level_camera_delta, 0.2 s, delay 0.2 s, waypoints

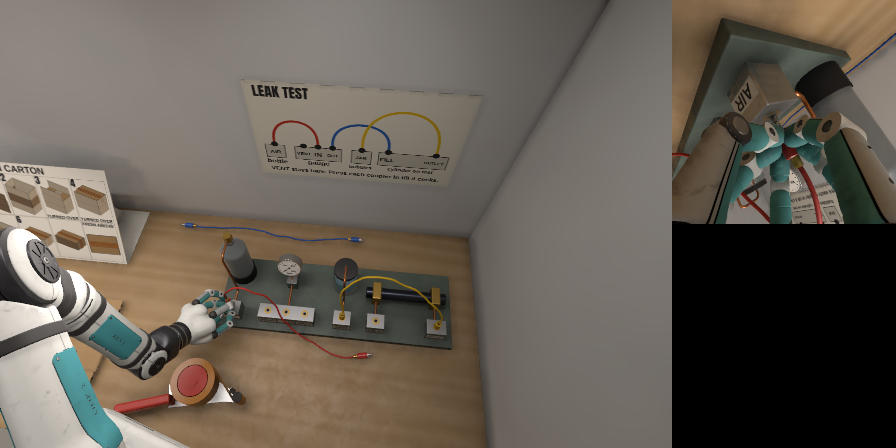R -288 976 356, 43 61 67, 33 -80 51, 14, tips 0 -11 143, 11 -3 142, 13 11 144, -13 11 144, -10 -3 142. Base. Camera 1069, 0 85 53, 100 0 0

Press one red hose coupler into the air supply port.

R500502498500501501486t500502499i497500499m493497497r507498497l503500499 B501499500
